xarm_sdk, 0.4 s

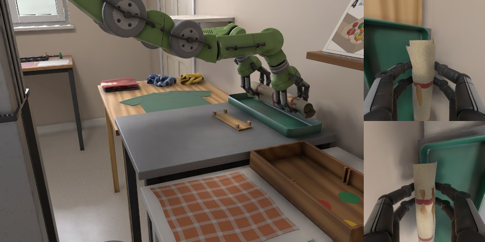R 801 -102 78, 52 1 -85, -85 -2 -52, 30, tips 18 -21 146, 18 24 147, -18 27 147, -18 -23 146. L 799 128 78, 52 1 -85, 85 2 52, 35, tips 18 23 147, 18 -28 147, -18 -29 147, -18 23 146. Base. Camera 106 -950 414, 29 89 -36, 95 -32 -2
right.set_servo_cartesian([801.4, -102.3, 77.6, -148.4, -0.1, -88.9])
right.set_gripper_position(202)
right.move_thumb(18.4, -21.4, 146.3)
right.move_index(18.4, 24.5, 147.1)
right.move_middle(-18.4, 26.9, 146.6)
right.move_ring(-18.4, -23.3, 146.1)
left.set_servo_cartesian([798.9, 127.9, 78.2, 148.7, 0.0, 91.4])
left.set_gripper_position(236)
left.move_thumb(18.4, 22.9, 147.1)
left.move_index(18.4, -28.2, 147.0)
left.move_middle(-18.4, -28.9, 147.3)
left.move_ring(-18.4, 23.2, 146.2)
base.move(0.0, 0.0, 0.0)

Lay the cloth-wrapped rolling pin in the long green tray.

right.set_servo_cartesian([795.4, -104.9, 61.0, -150.3, -0.2, -88.9])
right.set_gripper_position(101)
right.move_thumb(18.5, -4.0, 139.7)
right.move_index(18.4, -2.9, 136.6)
right.move_middle(-18.4, -1.8, 136.3)
right.move_ring(-18.4, 3.4, 135.8)
left.set_servo_cartesian([791.2, 125.1, 62.8, 149.9, 0.2, 91.4])
left.set_gripper_position(138)
left.move_thumb(18.5, 2.5, 139.5)
left.move_index(18.4, 1.4, 136.3)
left.move_middle(-18.4, 1.1, 136.3)
left.move_ring(-18.4, -2.8, 136.1)
base.move(0.0, -0.1, 0.0)
